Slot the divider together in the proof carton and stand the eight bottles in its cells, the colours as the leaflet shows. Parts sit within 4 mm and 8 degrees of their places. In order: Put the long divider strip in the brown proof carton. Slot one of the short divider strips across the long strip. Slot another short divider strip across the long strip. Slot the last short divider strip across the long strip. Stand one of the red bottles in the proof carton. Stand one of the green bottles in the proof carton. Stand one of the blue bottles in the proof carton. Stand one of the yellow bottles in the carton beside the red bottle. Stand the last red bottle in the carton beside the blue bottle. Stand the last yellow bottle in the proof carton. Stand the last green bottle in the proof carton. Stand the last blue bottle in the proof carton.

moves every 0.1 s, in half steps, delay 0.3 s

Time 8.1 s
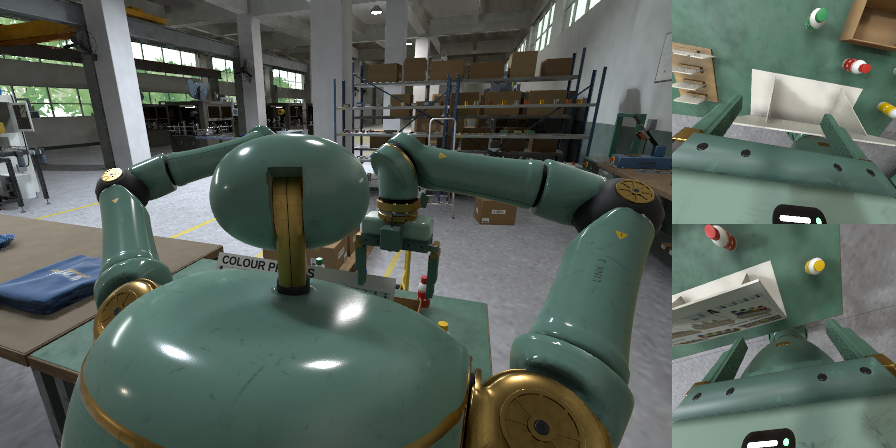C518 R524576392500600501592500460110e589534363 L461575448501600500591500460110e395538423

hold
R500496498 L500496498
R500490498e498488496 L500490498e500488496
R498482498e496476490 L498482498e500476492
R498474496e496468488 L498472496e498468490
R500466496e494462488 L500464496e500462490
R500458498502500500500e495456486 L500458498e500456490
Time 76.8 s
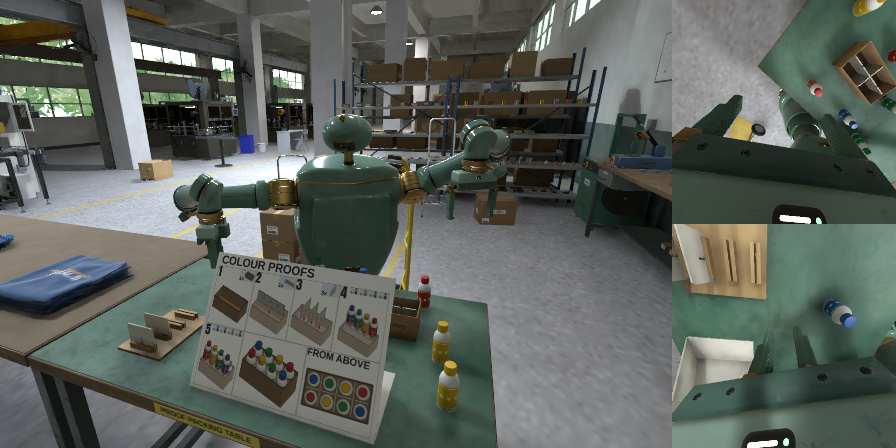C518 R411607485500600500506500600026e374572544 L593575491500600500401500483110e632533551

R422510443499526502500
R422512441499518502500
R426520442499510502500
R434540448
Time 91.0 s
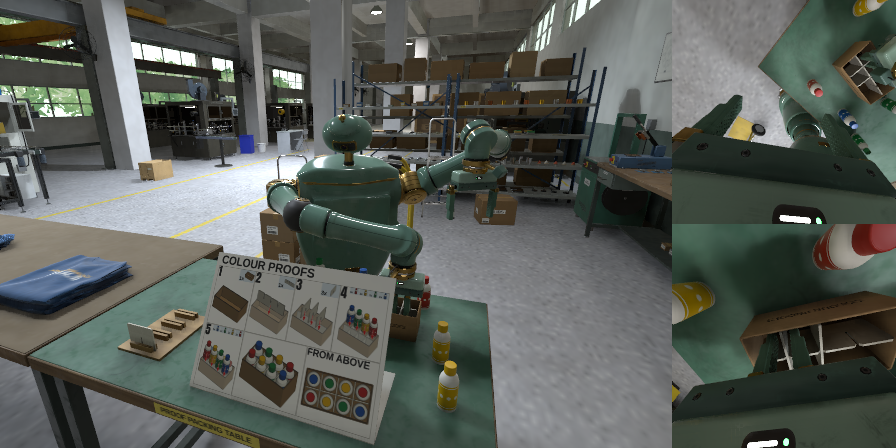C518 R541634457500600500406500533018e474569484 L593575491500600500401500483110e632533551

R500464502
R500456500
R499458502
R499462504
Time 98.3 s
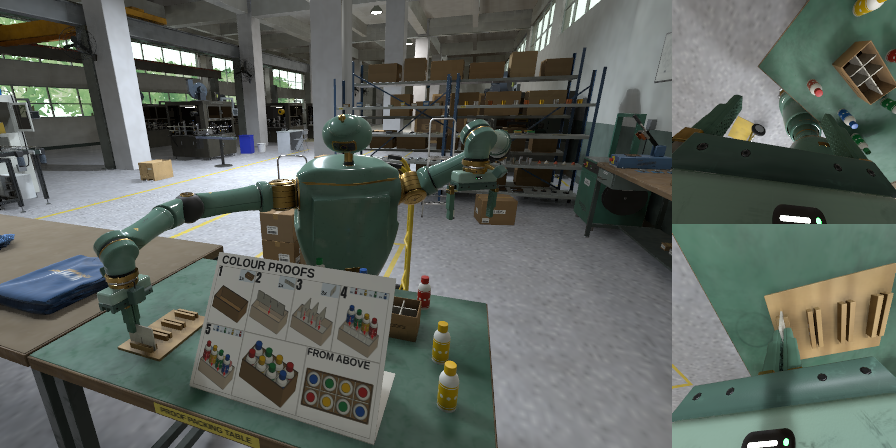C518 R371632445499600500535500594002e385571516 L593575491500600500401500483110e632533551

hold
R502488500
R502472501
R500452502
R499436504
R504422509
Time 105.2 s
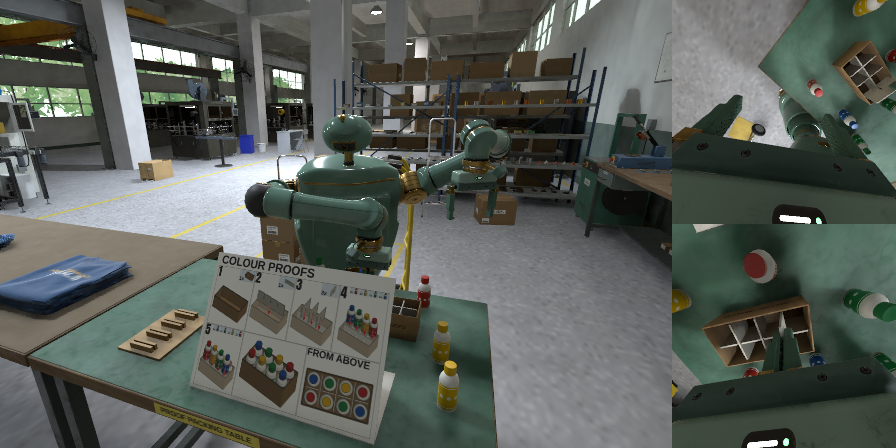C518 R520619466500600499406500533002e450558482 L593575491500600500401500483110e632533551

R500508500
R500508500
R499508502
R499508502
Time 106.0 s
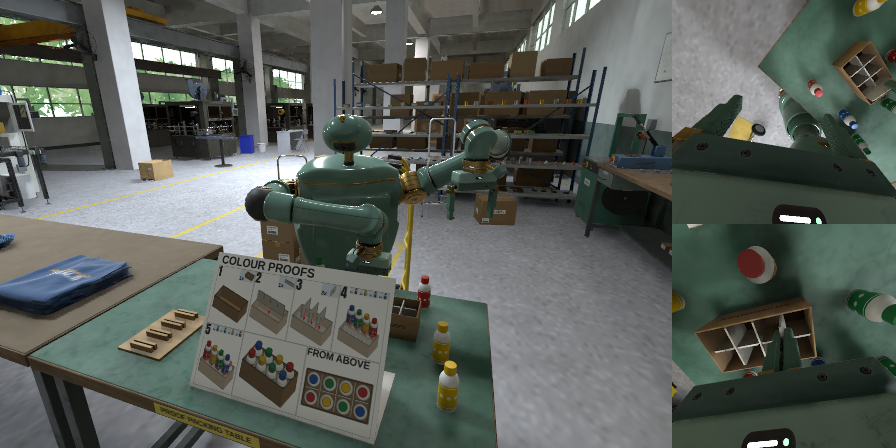C518 R520624466500600499406500533002e450560481 L593575491500600500401500483110e632533551

R499508502
R499508502
R500506500
R500506500
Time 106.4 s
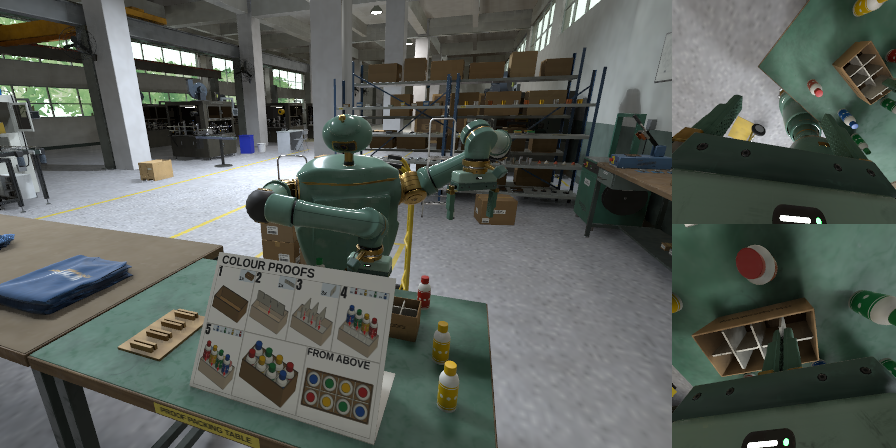C518 R521626466500600499406500533002e451561481 L593575491500600500401500483110e632533551

R499508502
R497508503
R497508503
R499508502
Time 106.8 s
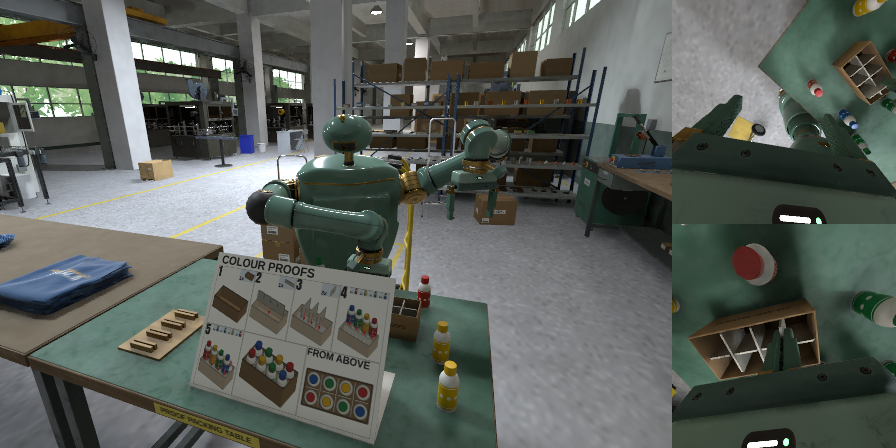C518 R521628466500600499406500533002e451562481 L593575491500600500401500483110e632533551

R500508500
R500510500
R500510500
R500508500
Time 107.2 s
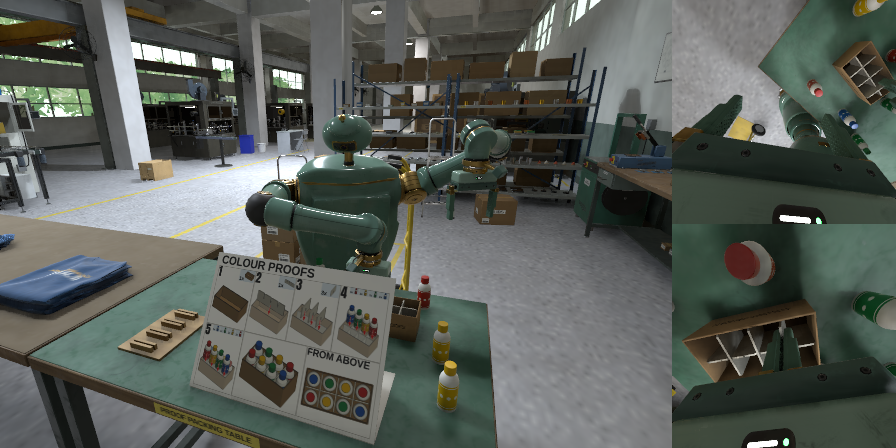C518 R520630466500600499406500533002e450564481 L593575491500600500401500483110e632533551

R500508502
R502508501
hold
R500502500
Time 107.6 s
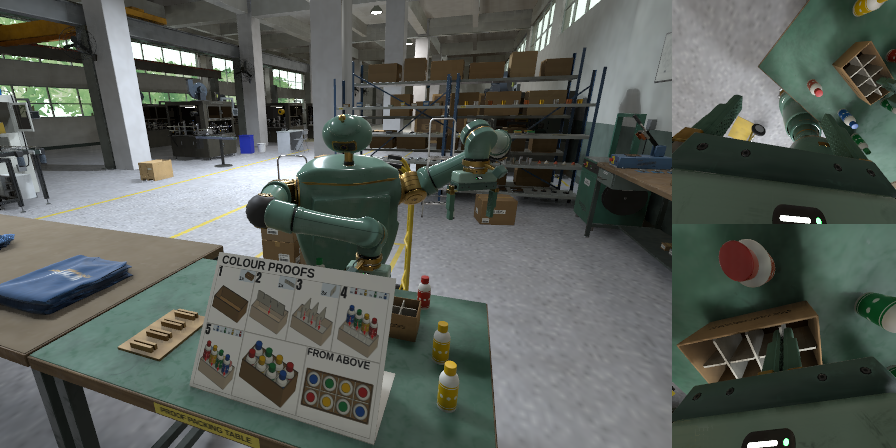C518 R520632466500600499406500533002e450565481 L593575491500600500401500483110e632533551

R500502502
R499502502
R498502500
hold
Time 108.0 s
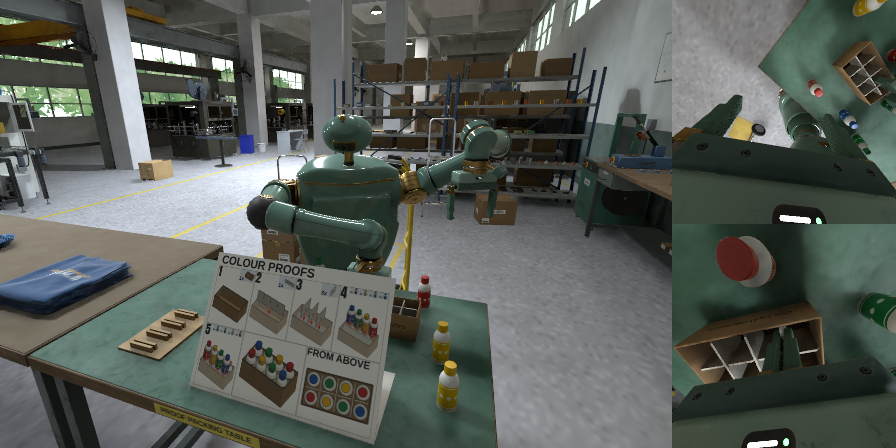C518 R521633466500600499406500533002e451566481 L593575491500600500401500483110e632533551

R498504500
hold
R500500500
hold
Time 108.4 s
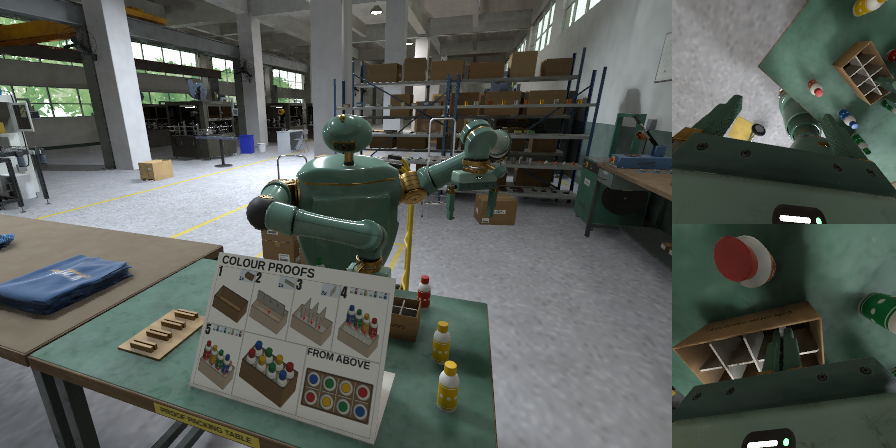C518 R521634466500600499406501533002e451566481 L593575491500600500401500483110e632533551

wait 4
R498500500500500500516
hold
hold
hold
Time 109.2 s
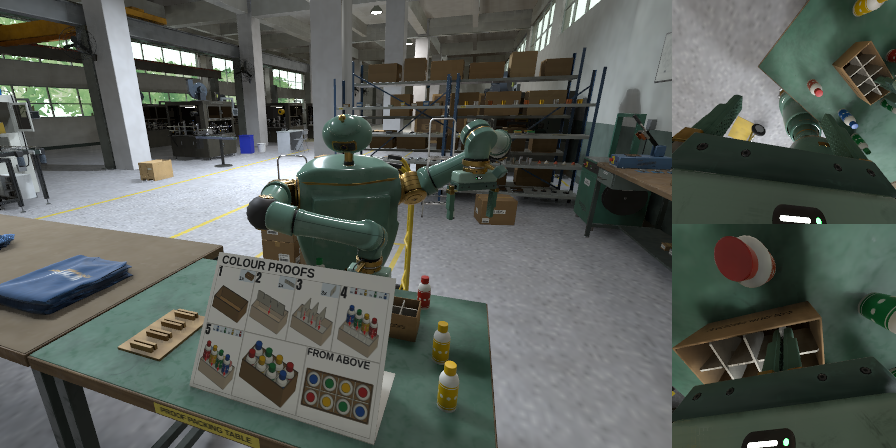C518 R521634466500600499406500533002e451566481 L593575491500600500401500483110e632533551

R500498502
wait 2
R500486500498500500504
R500472500498500500508
R499460502
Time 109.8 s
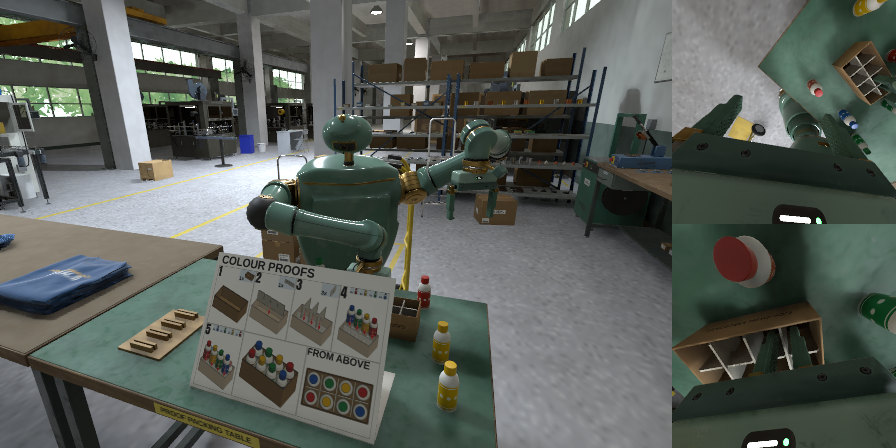C518 R521634466500600499406500533018e451566481 L593575491500600500401500483110e632533551

R497454503
R498462500
R500468498502500500508
R499456494
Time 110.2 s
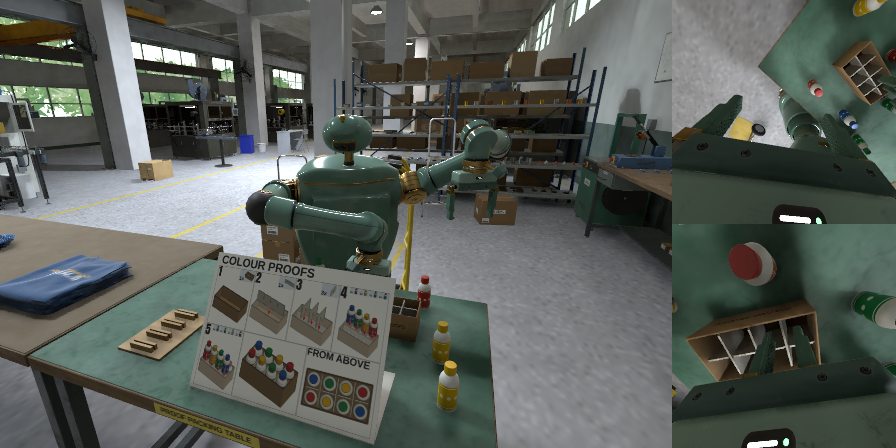C518 R520627466500600498406501533026e450563481 L593575491500600500401500483110e632533551

R495444489500500500511
R490454465
R484470440
R482492426
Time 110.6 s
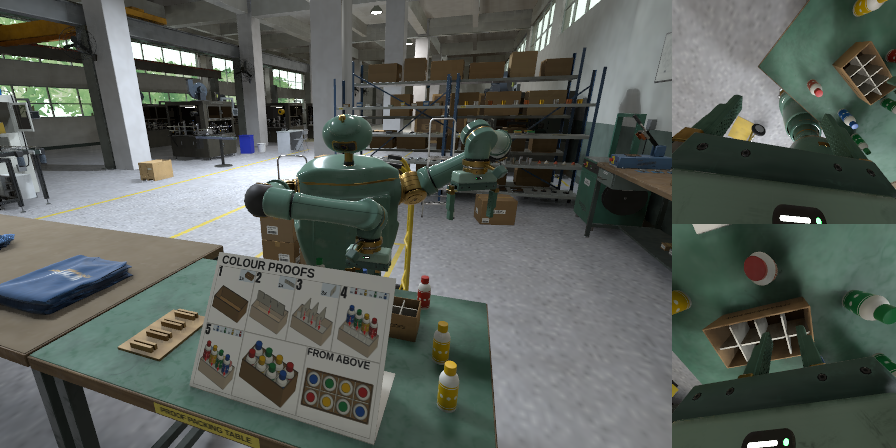C518 R520618465500600499406501533045e450557482 L593575491500600500401500483110e632533551

R484510426
R488532443
R494546465
R496544484
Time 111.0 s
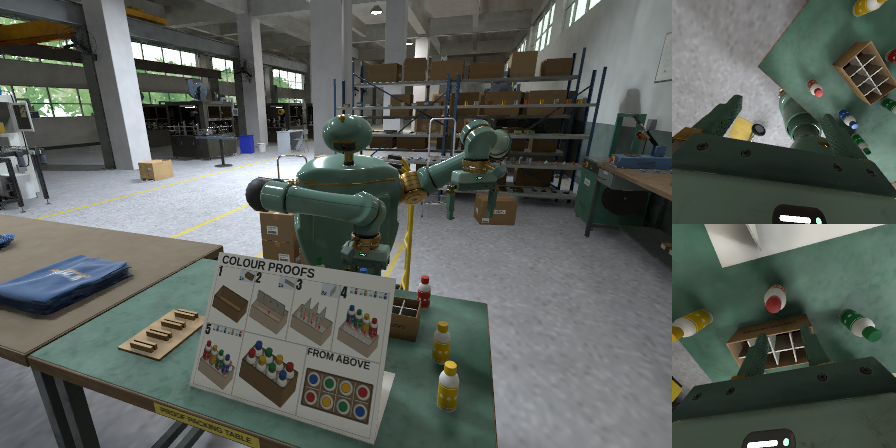C518 R517613452500600500406500533045e451554483 L593575491500600500401500483110e632533551

R499532496498502500497
R502522501
R504516501
hold
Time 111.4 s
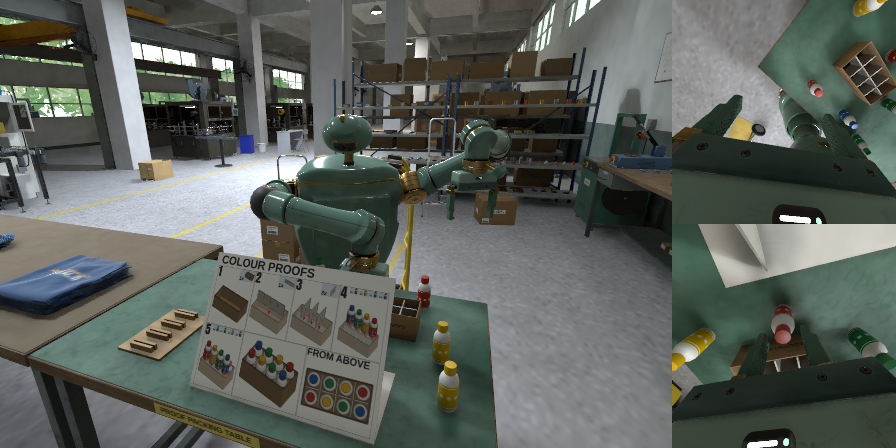C518 R516622445500600500406500534045e454559482 L593575491500600500401500483110e632533551

hold
R499500502
R500500502500500500497
R500500500
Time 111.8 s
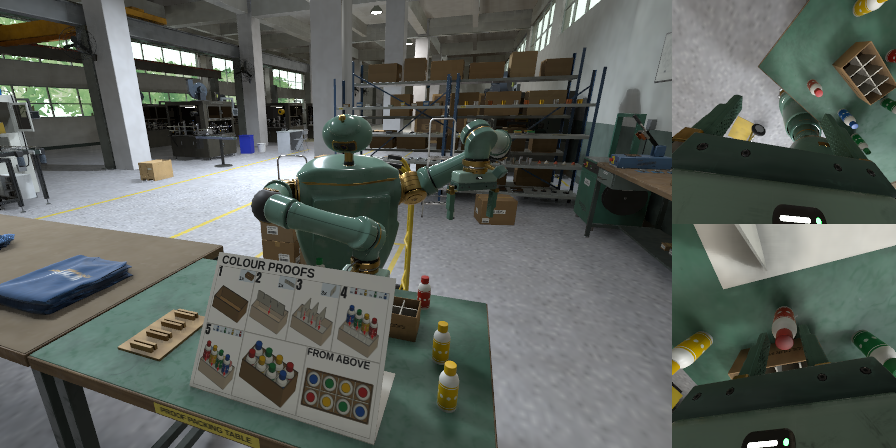C518 R516625445500600499406500534042e454561481 L593575491500600500401500483110e632533551

hold
hold
hold
R500496502500500500496
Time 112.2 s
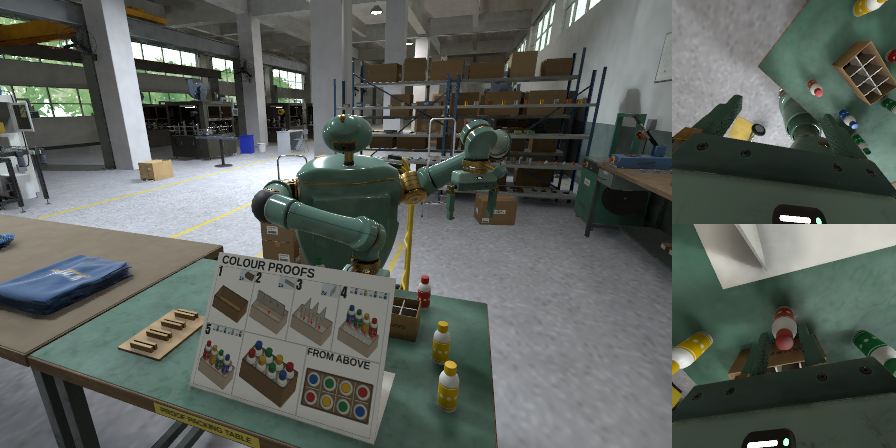C518 R516625445500600499406500534039e454561481 L593575491500600500401500483110e632533551

hold
R500496502500500500496
hold
R498498500500500500496
R498500500
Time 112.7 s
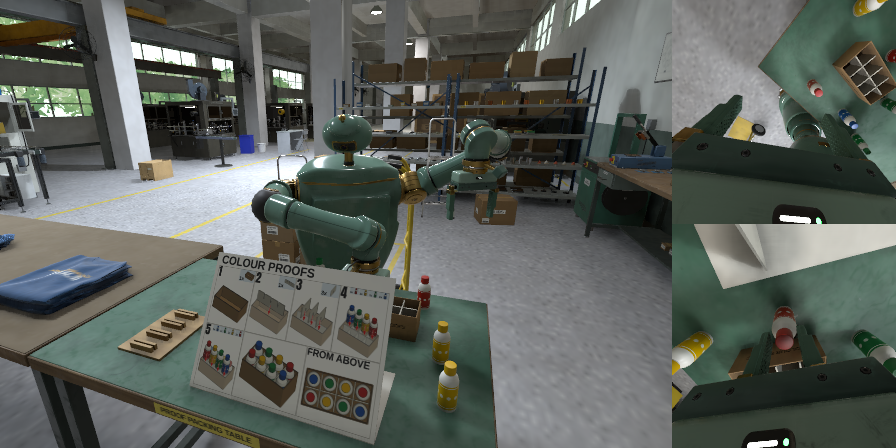C518 R516625445500600499406500534035e454561481 L593575491500600500401500483110e632533551

R498500500500500500496
hold
R500498502500500500496
hold
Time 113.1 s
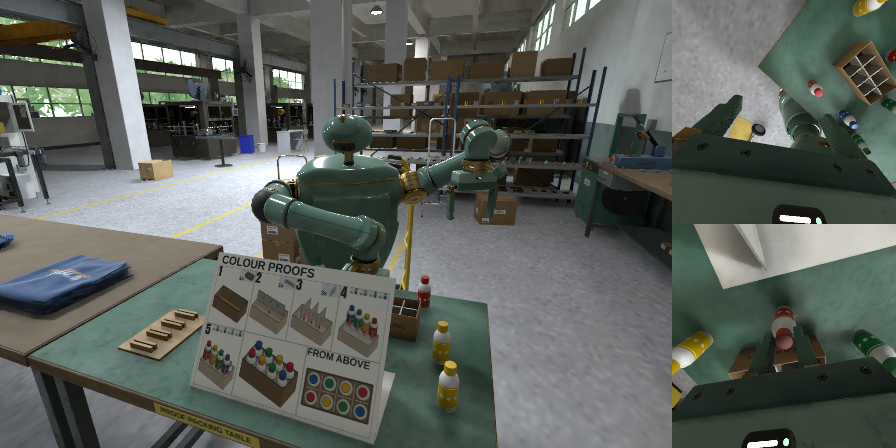C518 R516625445500600499406500534027e454561481 L593575491500600500401500483110e632533551

R500498502500500500496
hold
R500500500500500500496
hold
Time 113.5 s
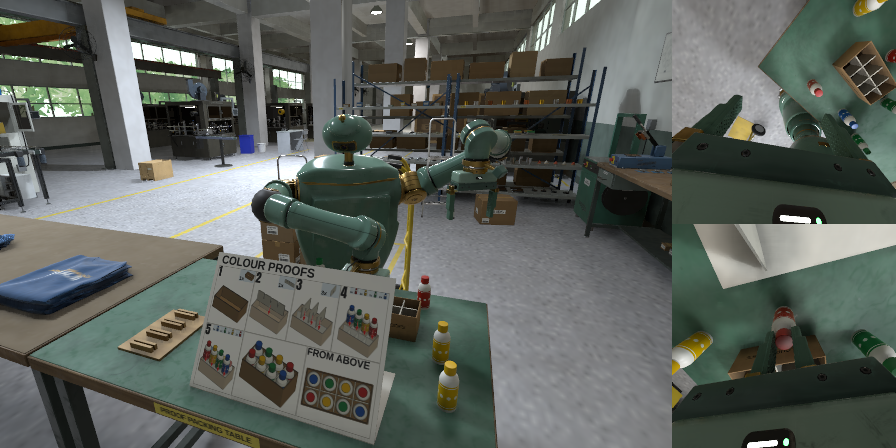C518 R516625445500600499406500534022e454561481 L593575491500600500401500483110e632533551

R499500502500500498505
R499498502
R500498500500500500500
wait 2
R499488502
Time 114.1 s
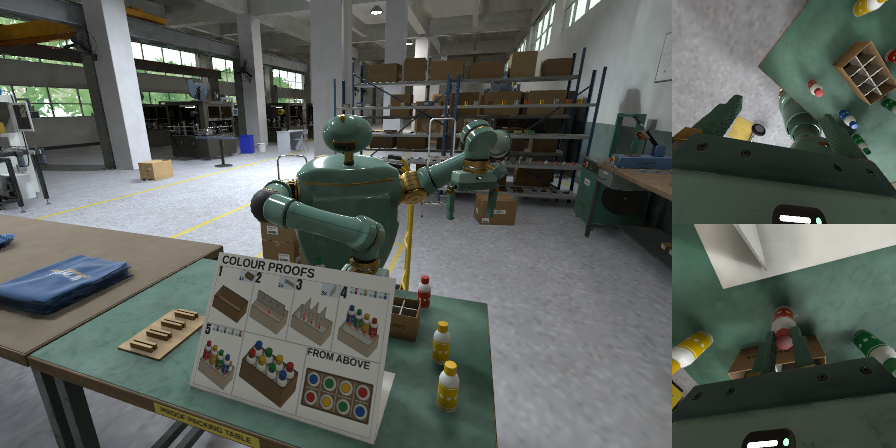C518 R516625445501600499406501534021e454561481 L593575491500600500401500483110e632533551

R499474502
R499456502
R500442502
R499432502
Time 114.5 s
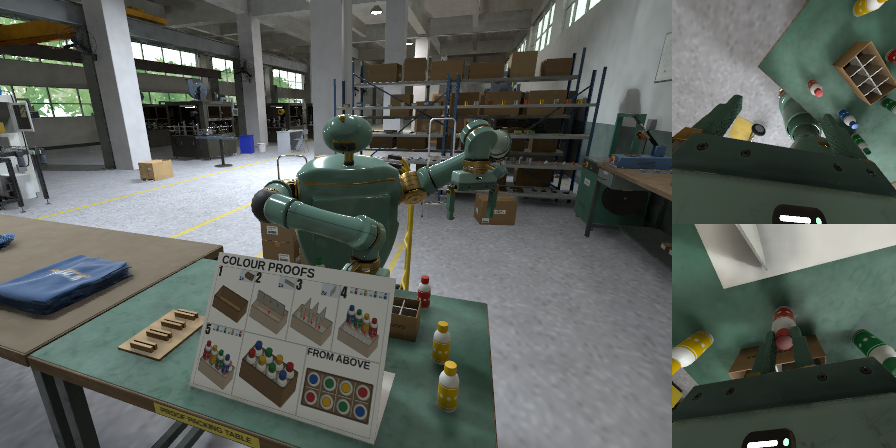C518 R516624445500600499406500534021e454561481 L593575491500600500401500483110e632533551

R497426505
R498434525500498500500
R502448549
R499472566
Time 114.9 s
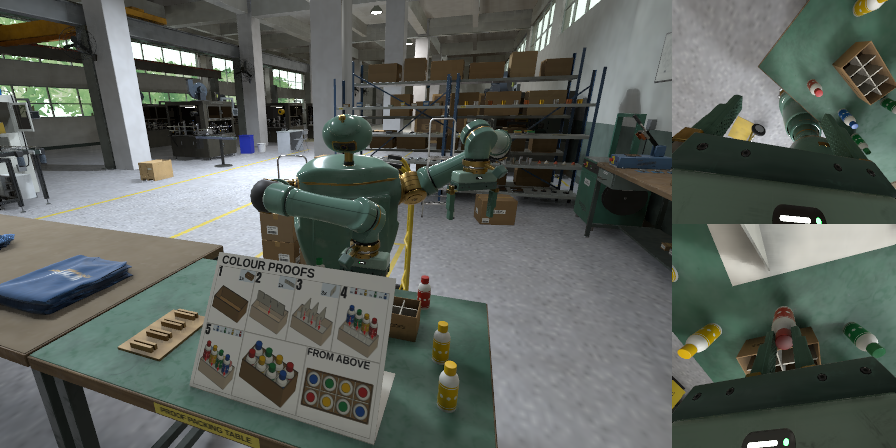C518 R516612445500600499406501534021e454554483 L593575491500600500401500483110e632533551

R497494573
R496504571e471504499
R498506560
R500512541
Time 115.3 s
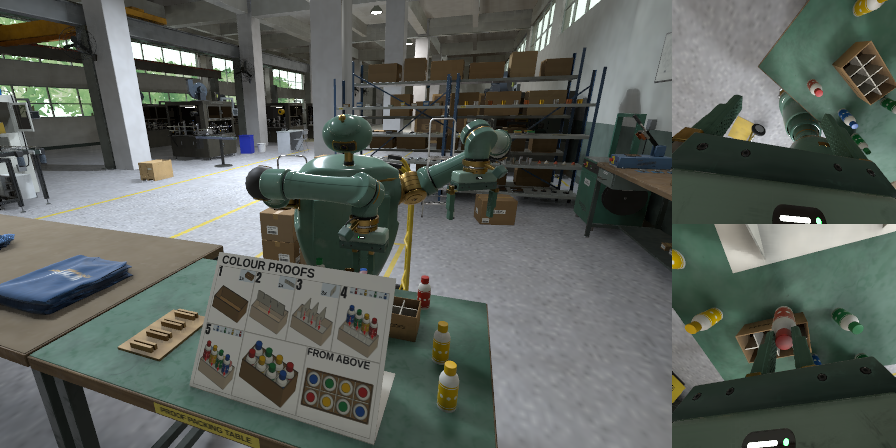C518 R516601454500600499406501533021e450547485 L593575491500600500401500483110e632533551

R501516520
R500512508
hold
R499500502
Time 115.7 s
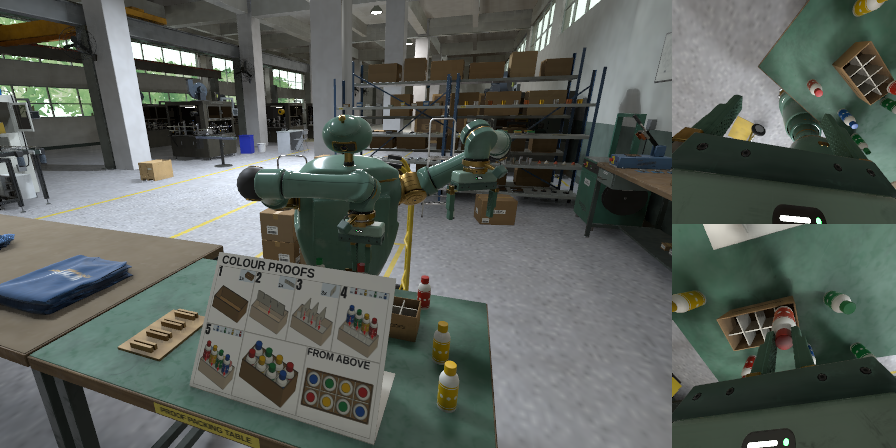C518 R515603466500600499406501533021e445547485 L593575491500600500401500483110e632533551

hold
R500500500
R498504499
R498508500
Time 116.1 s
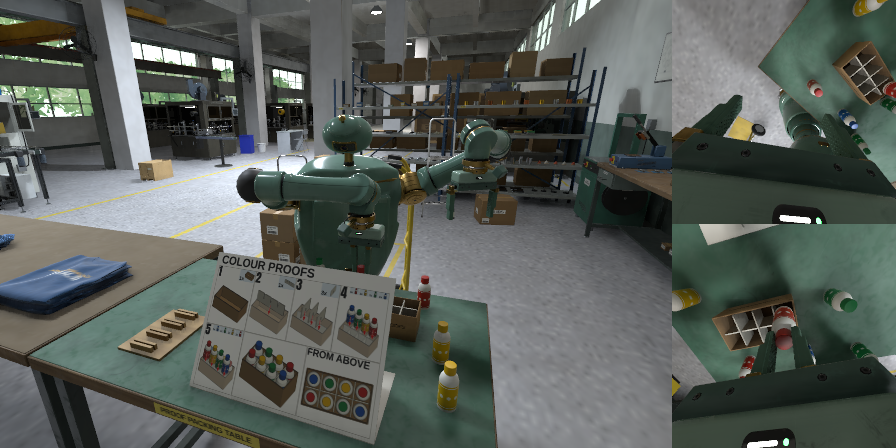C518 R515604467500600499406501533021e445548484 L593575491500600500401500483110e632533551

R498508500
R499506502
hold
hold
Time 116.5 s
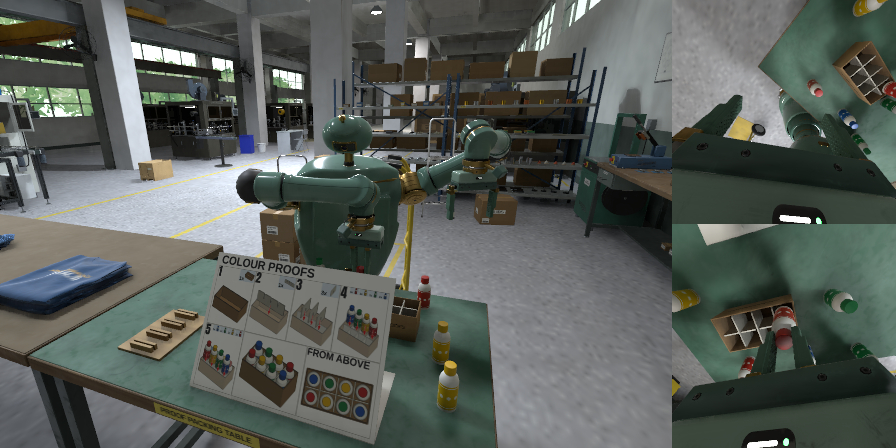C518 R515605467500600499406501533021e445549484 L593575491500600500401500483110e632533551

R500500500
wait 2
R500500502
R500502500
R500504500
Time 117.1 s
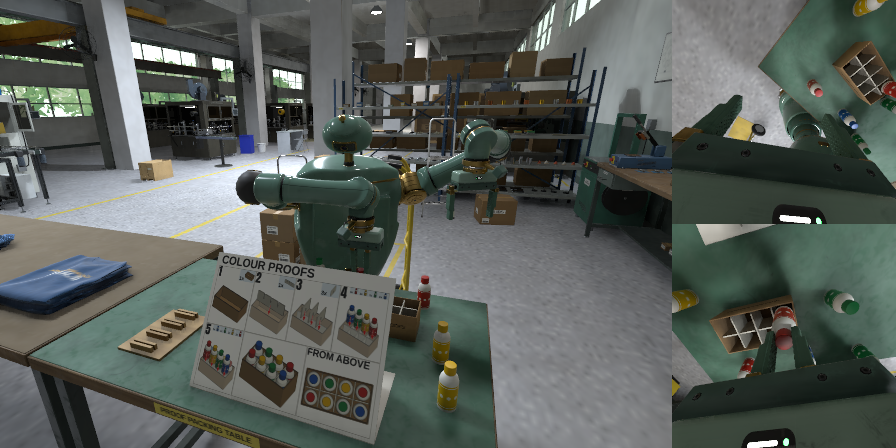C518 R515607467500600499406501533021e444549484 L593575491500600500401500483110e632533551

R500504500
R500506502
R500508502
R500508502
R499508502
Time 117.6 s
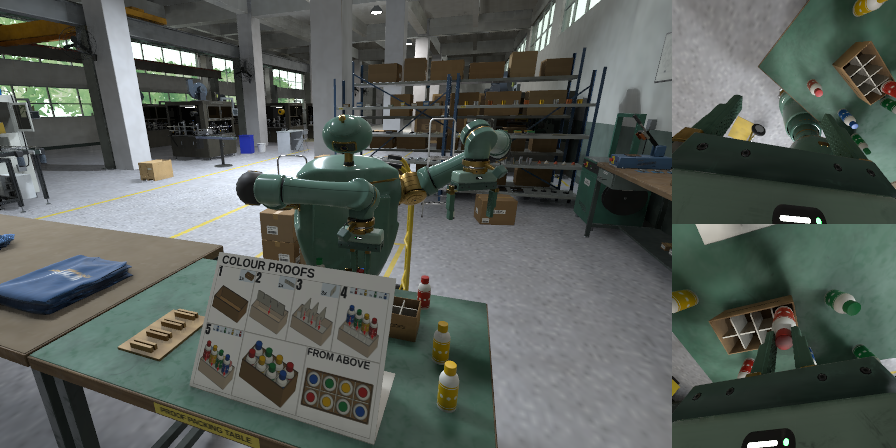C518 R515607467500600499406501533021e445550484 L593575491500600500401500483110e632533551

R499510502
R500510500
R500510500
R500510500
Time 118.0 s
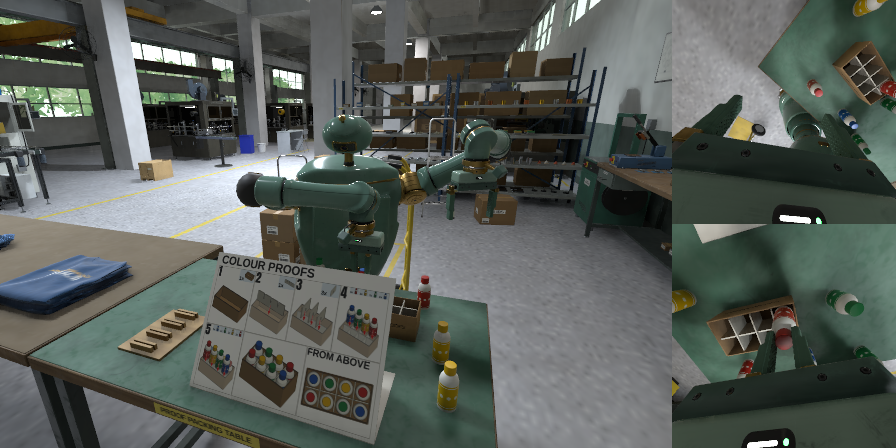C518 R515609467500600499406500533021e445551483 L593575491500600500401500483110e632533551

R500510500
R499510502
R499510502
R500510500
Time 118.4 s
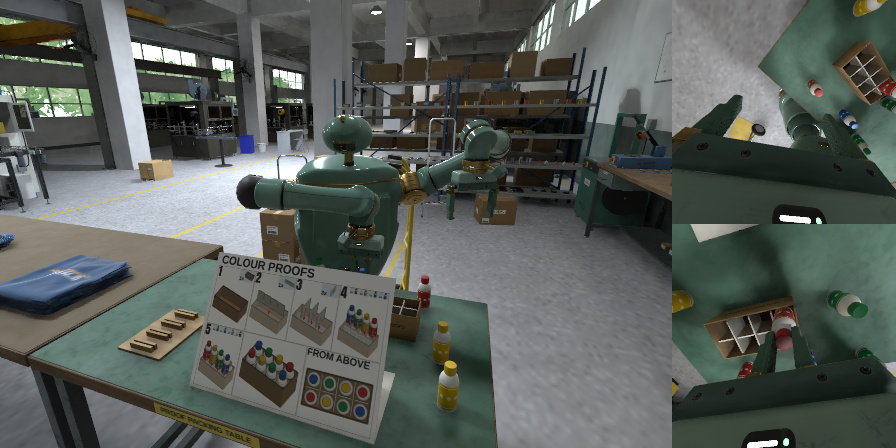C518 R515612467500600499406501533021e445553483 L593575491500600500401500483110e632533551

R500510500
R498510500
R498508500
R498508500
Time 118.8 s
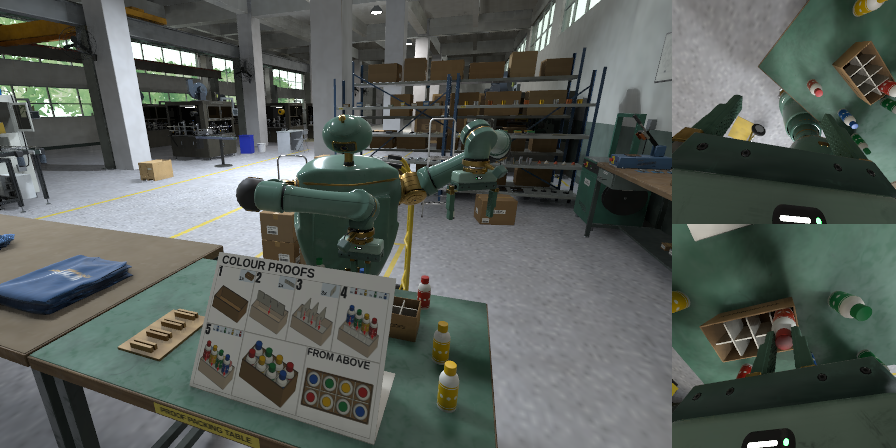C518 R515614467500600499406500533021e445554483 L593575491500600500401500483110e632533551

R500510500
R500510502
R500508502
R500508502
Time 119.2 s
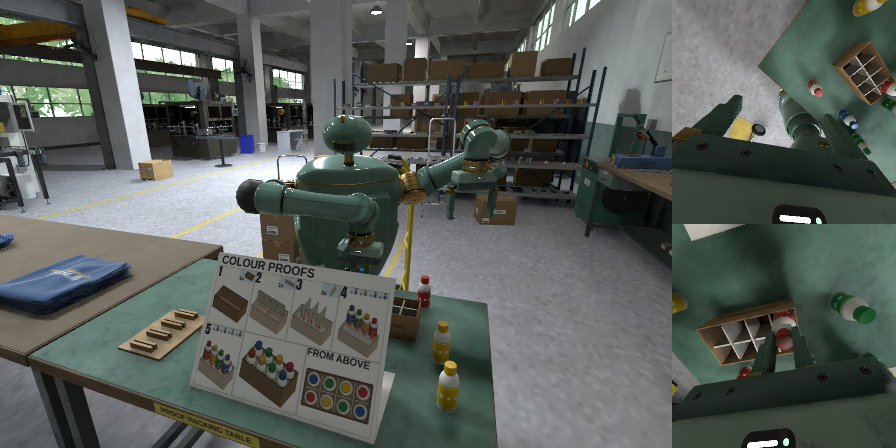C518 R515617467500600499406501533021e444555482 L593575491500600500401500483110e632533551

R500510500
R500510500
R500510502
R500510502
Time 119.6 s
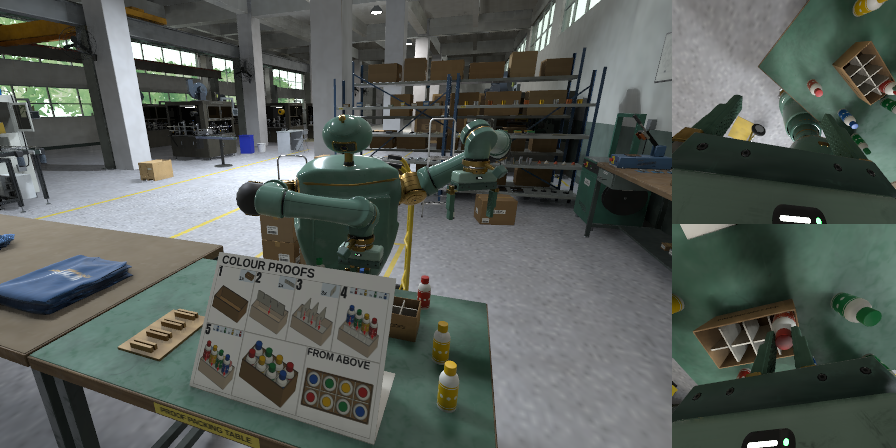C518 R515619467500600499406501533021e445557482 L593575491500600500401500483110e632533551

R500508500
R500508500
R500506500
R498504500
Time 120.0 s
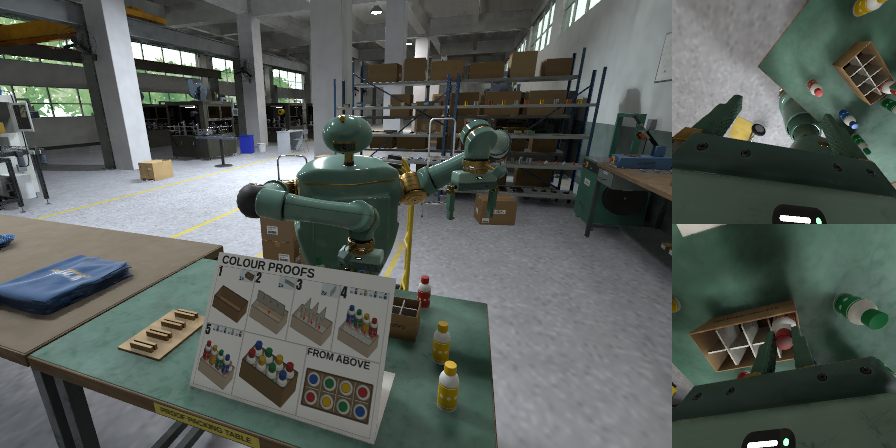C518 R515622467500600499406501533021e445558482 L593575491500600500401500483110e632533551

R499504502
R499504502
R500504502
R500504502
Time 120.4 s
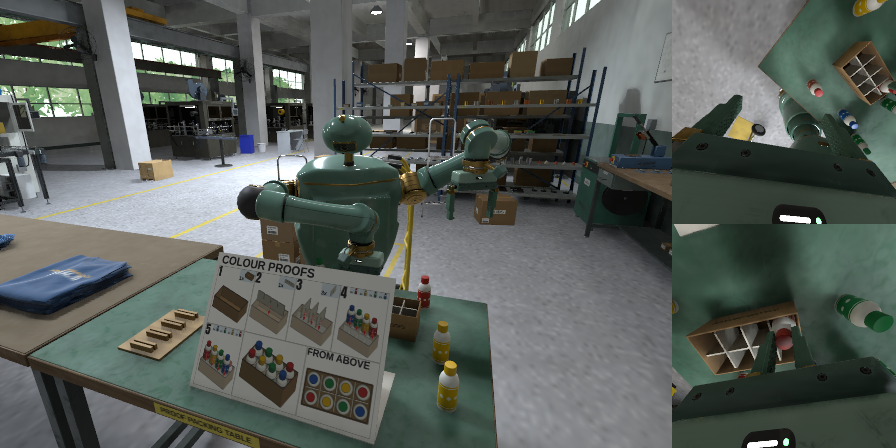C518 R515623467500600499406501533021e445559482 L593575491500600500401500483110e632533551

R500498500
hold
hold
R500500502
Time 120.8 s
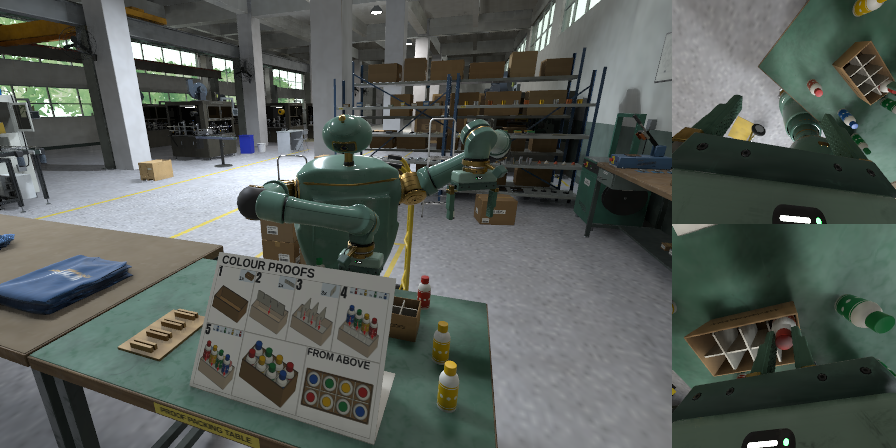C518 R515624467500600499406500533021e445559482 L593575491500600500401500483110e632533551

hold
hold
R499500502500500500515
R499500502500500500512
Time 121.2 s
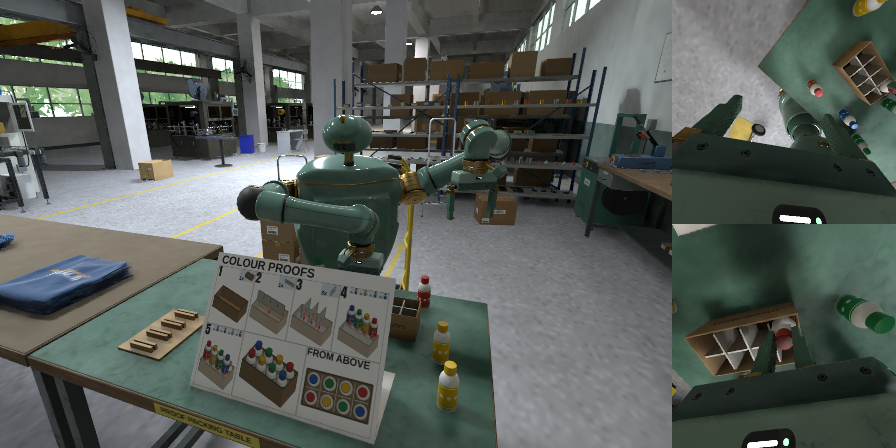C518 R515624467500600499406501533021e445559482 L593575491500600500401500483110e632533551

hold
R500498500
hold
hold
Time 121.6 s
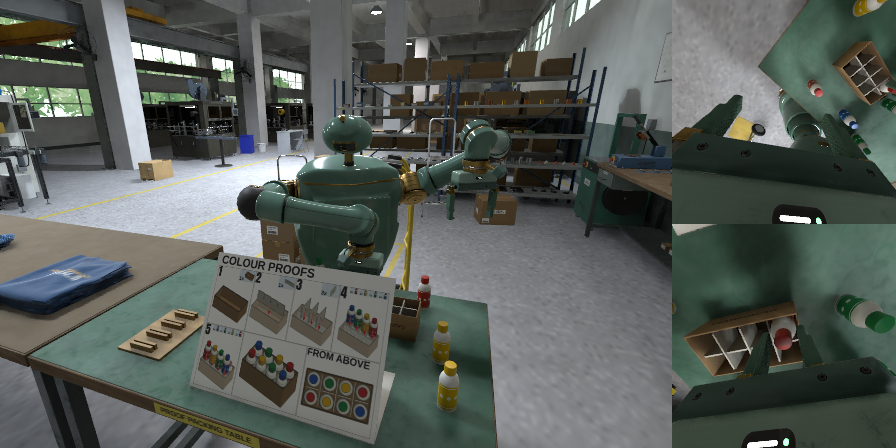C518 R515624467500600499406500533033e445559482 L593575491500600500401500483110e632533551

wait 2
R500484502500500500503
R500470502
R500466502
R495466503500500500503
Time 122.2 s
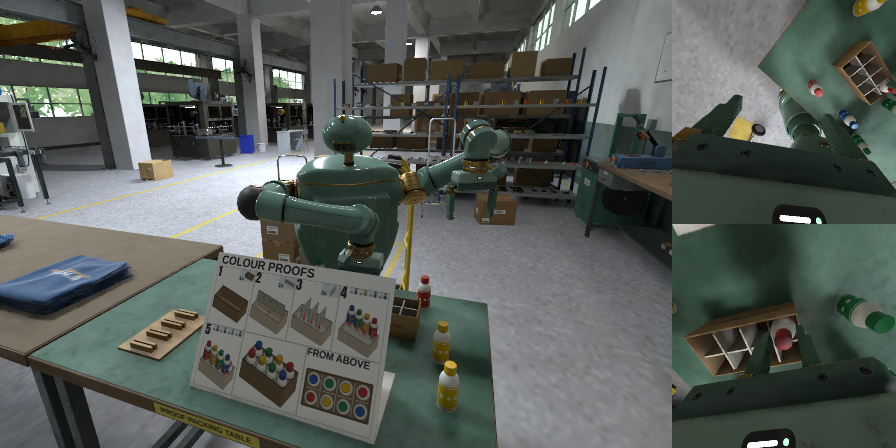C518 R515623467500600499406500533033e445559482 L593575491500600500401500483110e632533551

R474466510
R453466519500500500505
R435478528
R424492535
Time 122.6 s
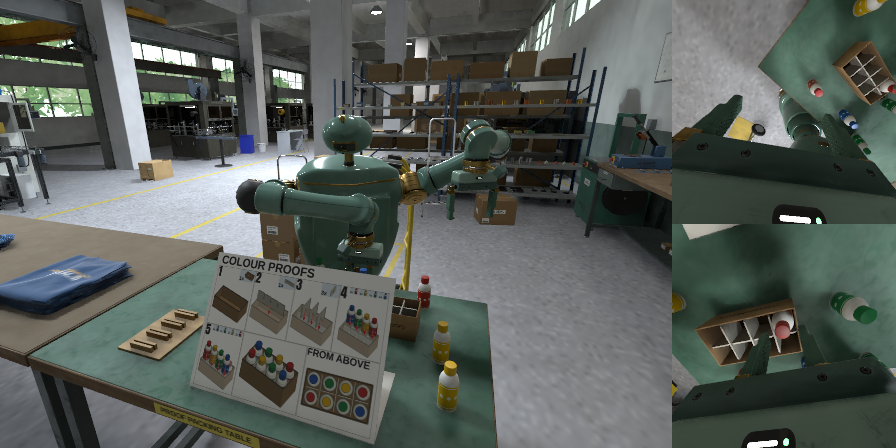C518 R514616467500600499406501533039e444555482 L593575491500600500401500483110e632533551

R420502536
R422508533
R439526527
R457542519
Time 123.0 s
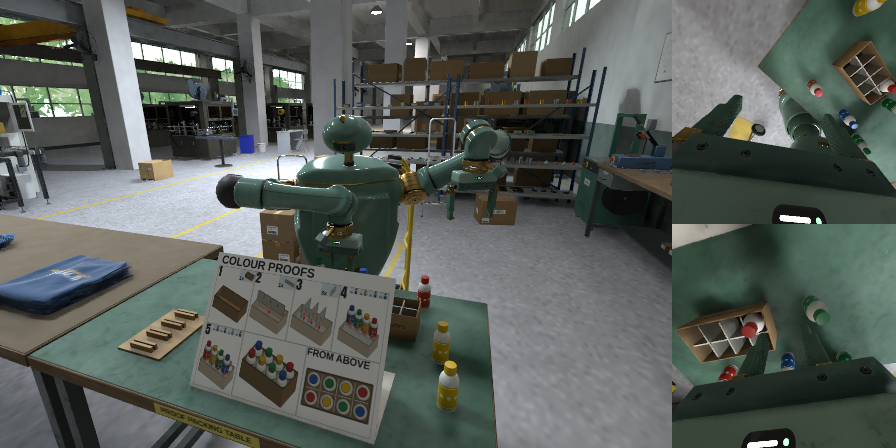C518 R500613474501600499406501533044e430552486 L593575491500600500401500483110e632533551

R477542508502500501500
R492532502502500500496
R499522502
R500516502
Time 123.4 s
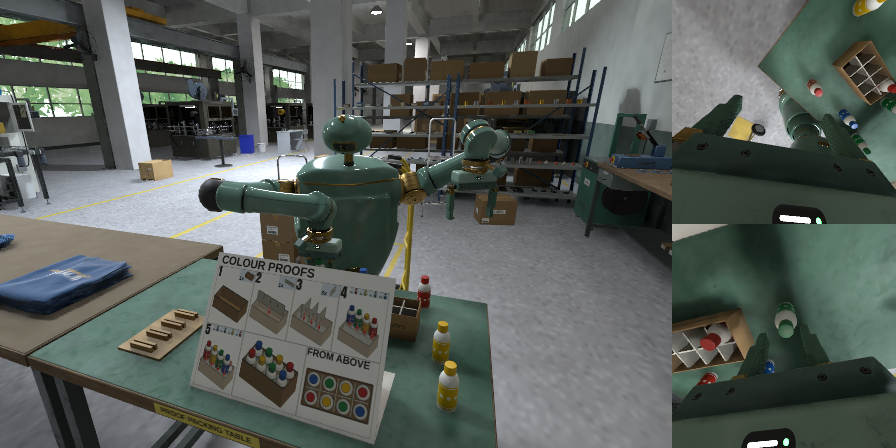C518 R488619478501600499406501533044e417555490 L593575491500600500401500483110e632533551

R500510502
hold
hold
hold
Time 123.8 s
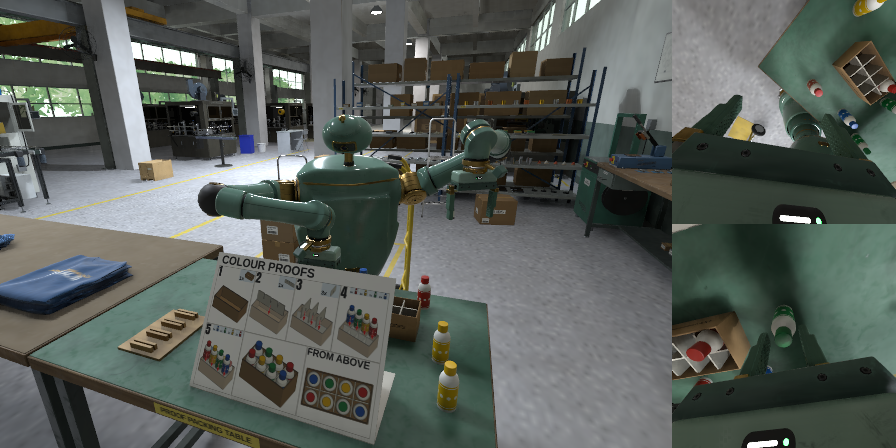C518 R487624478501600500406501533040e416559490 L593575491500600500401500483110e632533551

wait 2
R500500500500500500496
R500502498
R500502500500500500496
R500500500500500500496
R500498502500500500496
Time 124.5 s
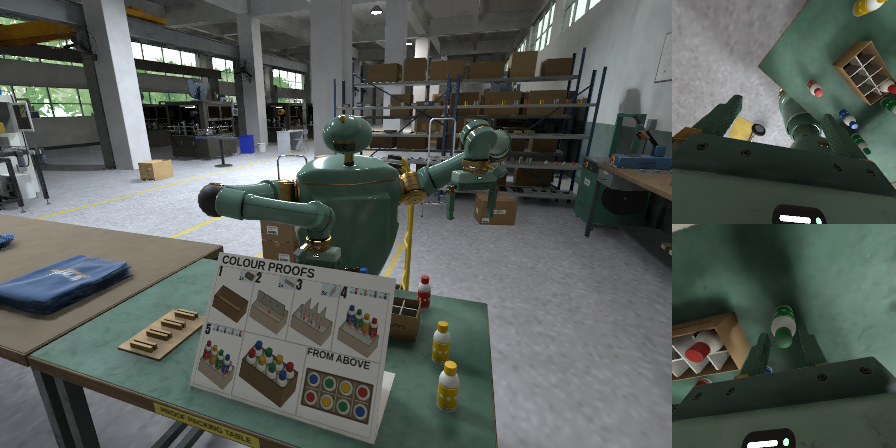C518 R487624478501600500406501533038e416559490 L593575491500600500401500483110e632533551

R500498502500500500496
R500500500500500500496
R500500500500500500496
R499500502500500500496
